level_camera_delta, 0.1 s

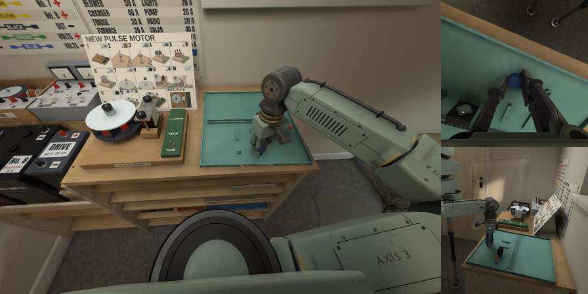R 142 441 340, 0 100 -1, -91 0 -40, 28. Base. Head -3 52. Camera 467, 0 78 62, 100 0 0

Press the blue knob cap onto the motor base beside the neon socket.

R500500500500500500485 B500500500 E501499
